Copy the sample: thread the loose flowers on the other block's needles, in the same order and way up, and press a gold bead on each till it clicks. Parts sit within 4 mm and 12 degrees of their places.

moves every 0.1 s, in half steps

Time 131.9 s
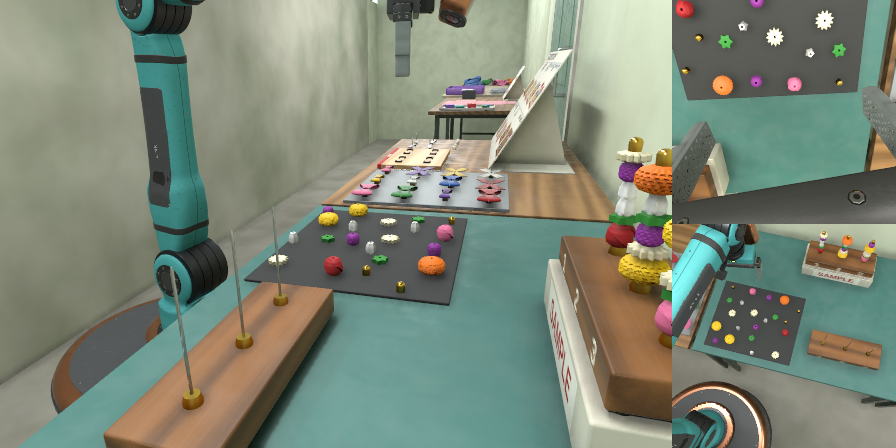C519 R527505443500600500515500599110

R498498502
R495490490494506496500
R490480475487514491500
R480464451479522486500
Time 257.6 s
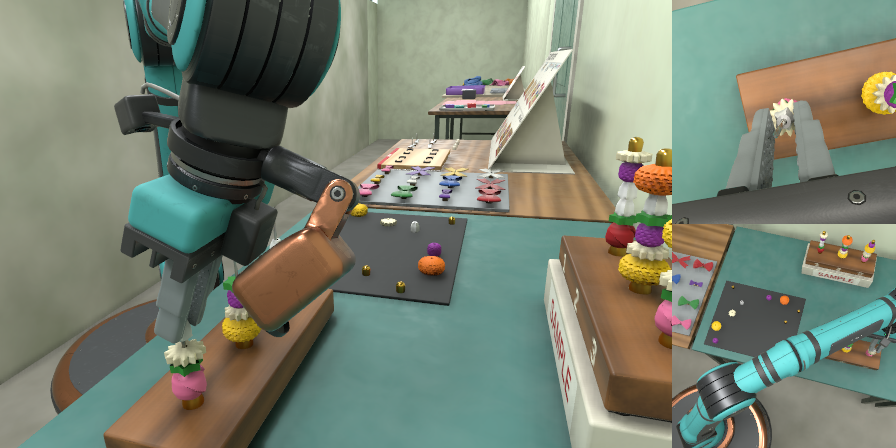C519 R468549331464593512531500595016

R500512502500500498513
hold
R498500502
hold
hold
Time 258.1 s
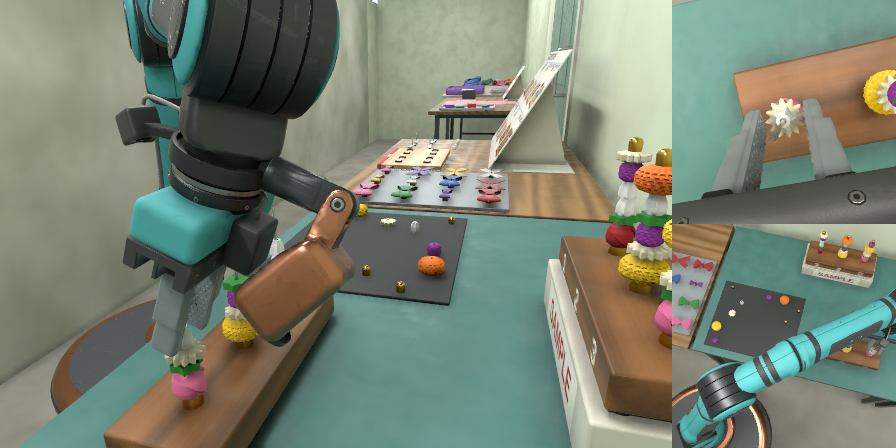C519 R468550331464593512531500595029

hold
R522490496
R548484492
R579482508
R595488533
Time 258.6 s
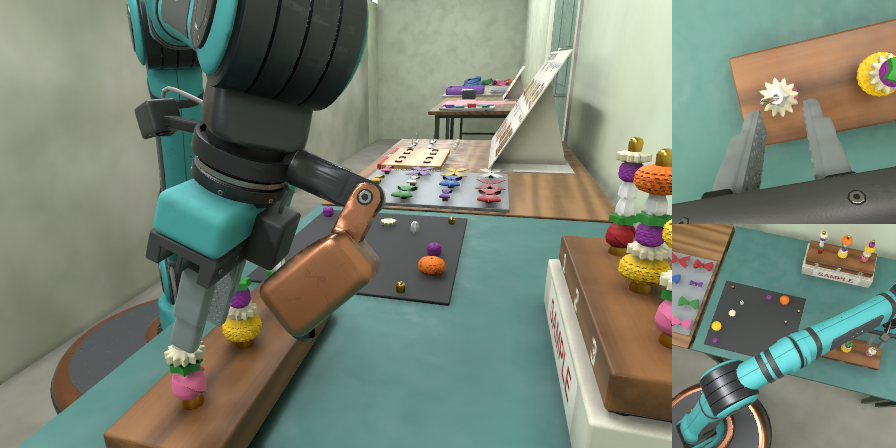C519 R474549330465593512530500595029

R592496571
R580504600498500500504
R567512619
R562516626
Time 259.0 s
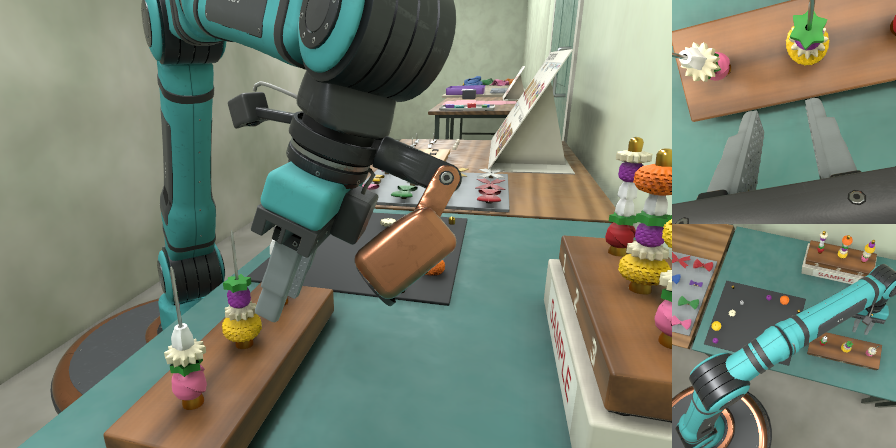C519 R487549344464593511530500595033

R562518628
R562518628
R564518626
R566516623
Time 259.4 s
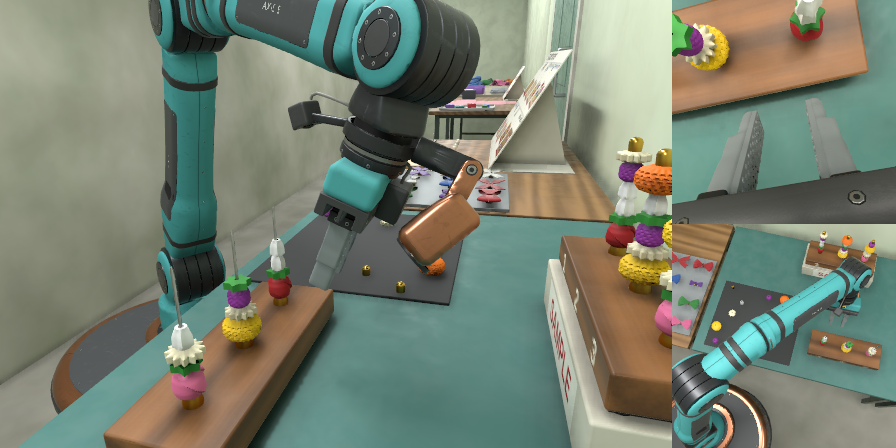C519 R497553364464593511530501595033

R569518623
R571516623
R573518621
R575516619
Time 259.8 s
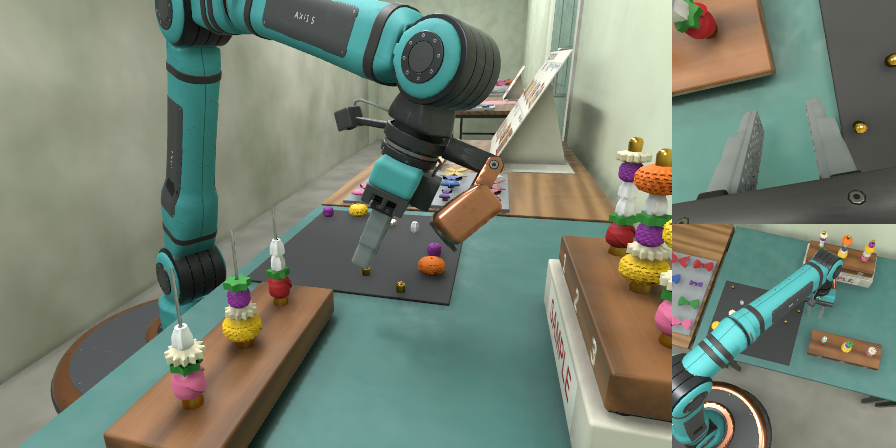C519 R509556383464593511530501595033

R577518619
R579518618
R579518618
R579516616
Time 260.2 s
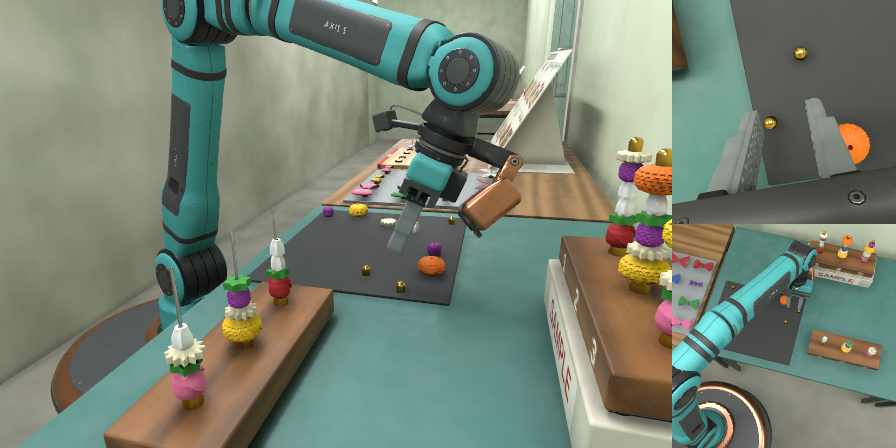C519 R521559401464593511530501595033

R577516613
R572516607
R559514590
R545508571
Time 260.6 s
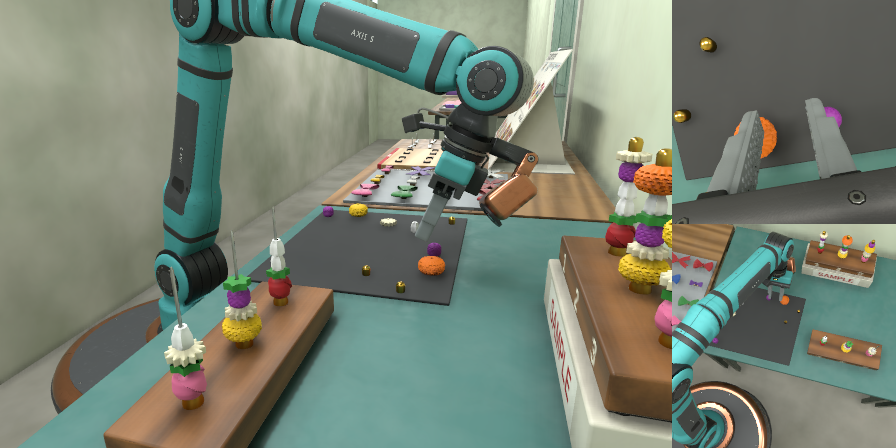C519 R533562419464593511530501595033

R528504546
R516500525
hold
hold
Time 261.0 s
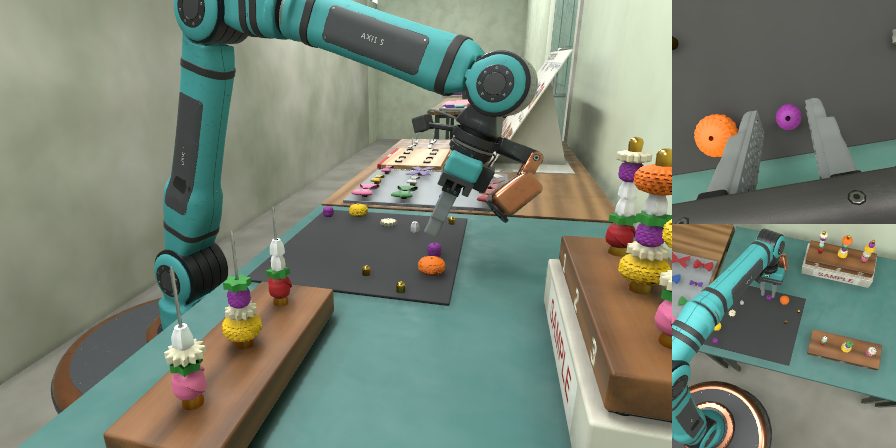C519 R537563424464593511531501595033

hold
hold
R500510502
R500522500
R500534500
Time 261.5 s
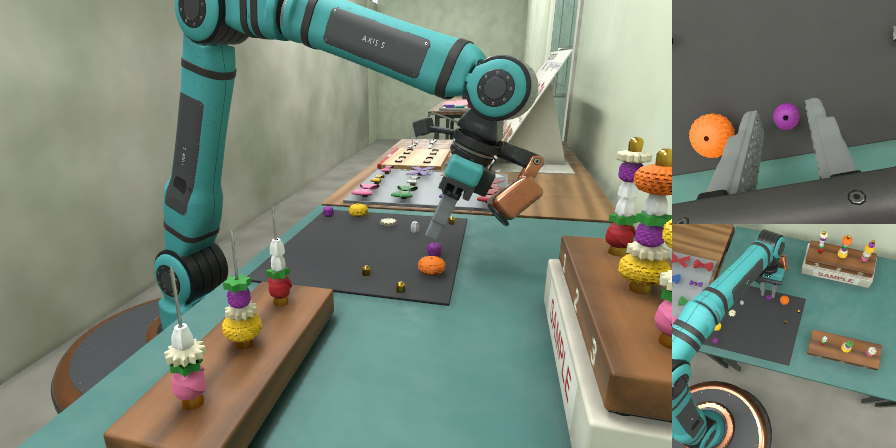C519 R537565424464593511531500595033

R500536500
R500532502
R500524502500500500497
R498516502500500500509
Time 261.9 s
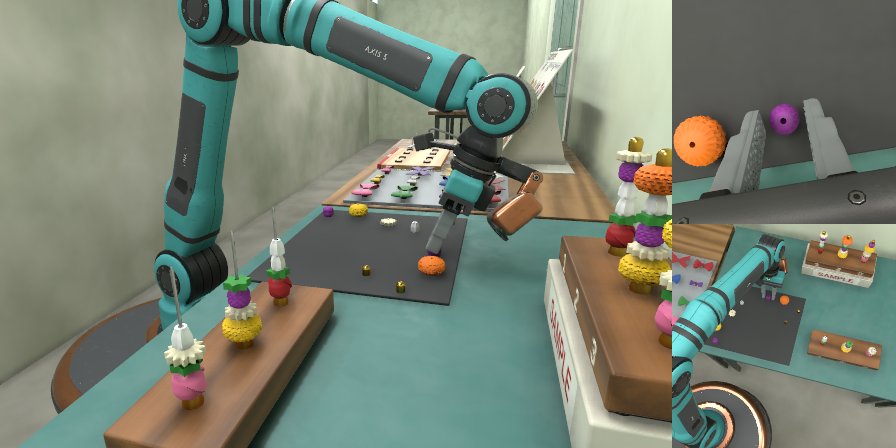C519 R537571424464593511531500595030

R498510502500500500497
hold
R498502502500500500497
hold
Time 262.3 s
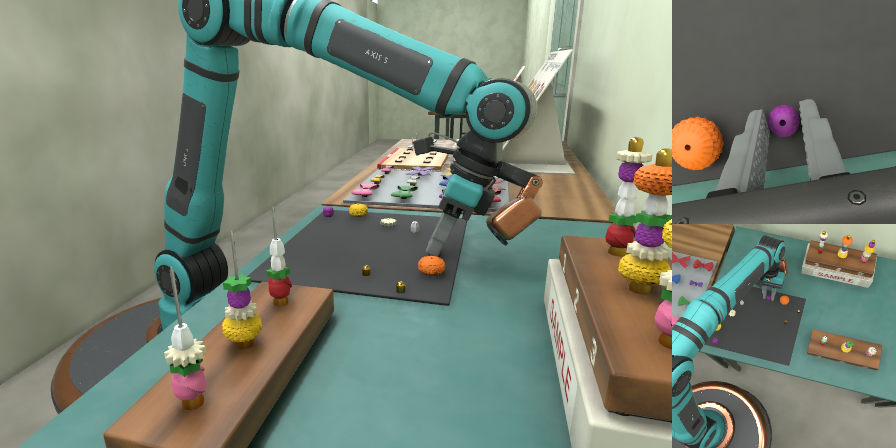C519 R537572424464593511531500595025

R498498502500500500497
hold
R500496502500500500497
hold
hold
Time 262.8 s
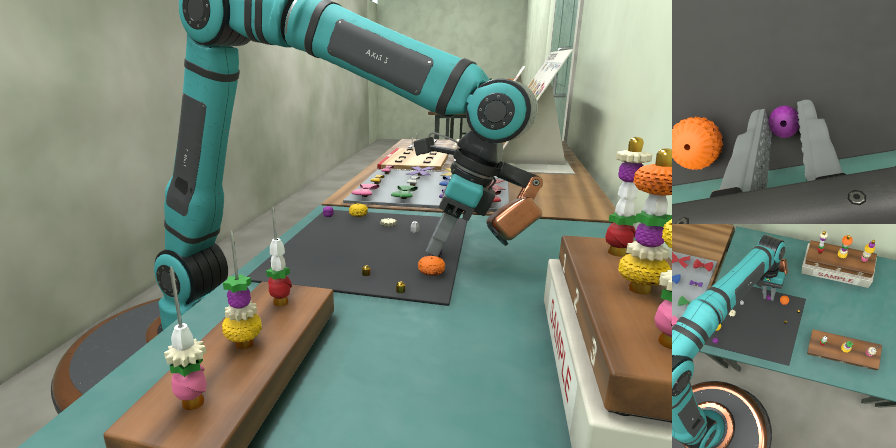C519 R537572424464593512531500595022

R498498500500500500496
R498498500500500498509
hold
hold
hold
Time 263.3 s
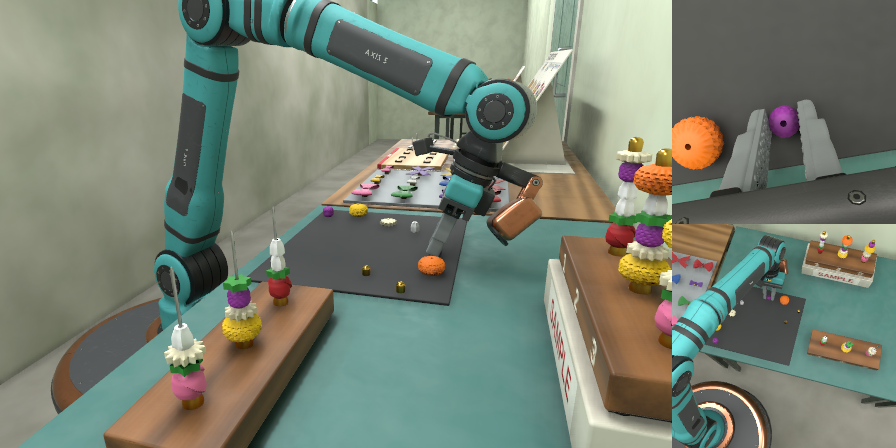C519 R537572424464593512531500595022

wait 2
R498472502500500500507
R496446500
R485414491
R470398476
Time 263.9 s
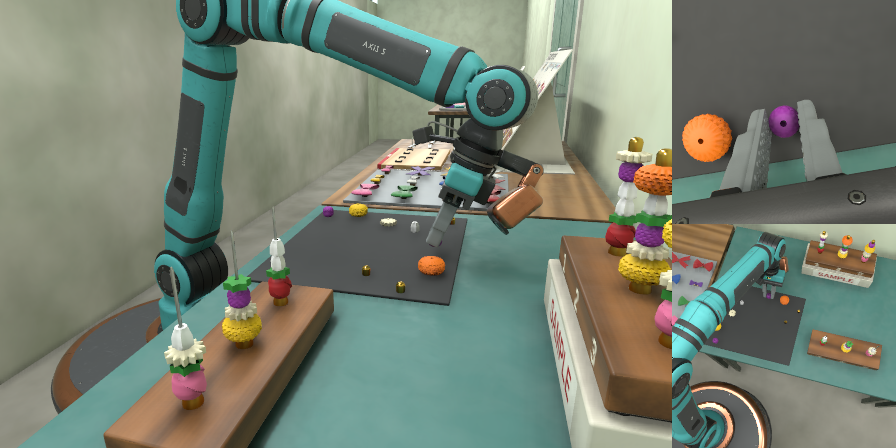C519 R537566423465593512531500595022

R448400454
R429412435
R414426422
R409434417
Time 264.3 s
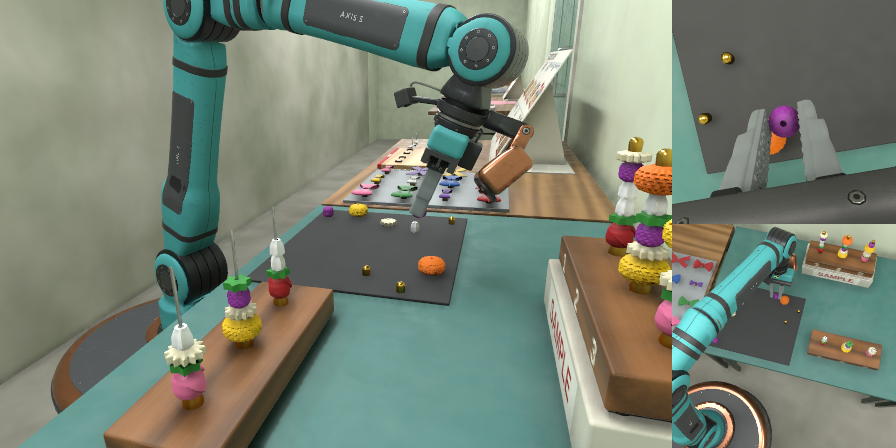C519 R528552414465593512531499595021

R407434417
R407436417
R407436417
R407438417
